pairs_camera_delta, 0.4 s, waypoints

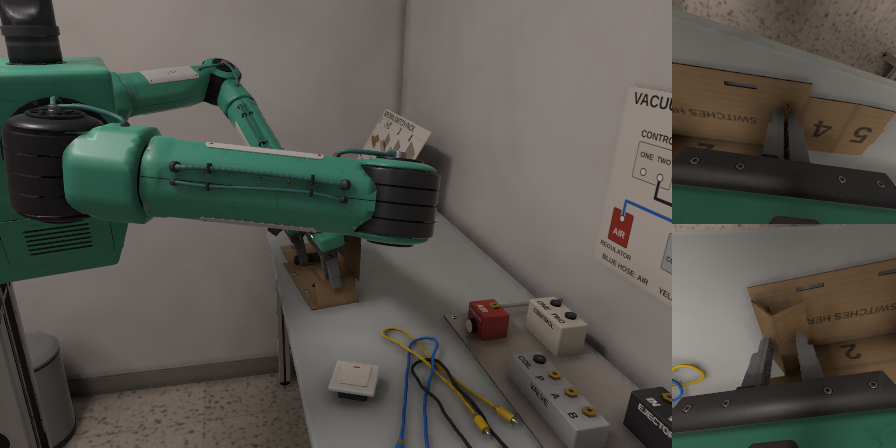R -7 112 1063, 16 89 42, -34 -35 87, 28. L -79 83 1227, 20 89 42, -31 -35 88, 3. Base. Camera 541, 1 -93 -36

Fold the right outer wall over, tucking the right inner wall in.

R: position x=+1 y=+4 z=+0 rotation rx=-0.2 ry=+0.1 rz=+0.0 grip=-1 | L: position x=+0 y=+9 z=+3 rotation rx=+0.0 ry=-0.1 rz=+0.2 grip=+2 | base forward=+0 left=+0 turn_left=+0.0
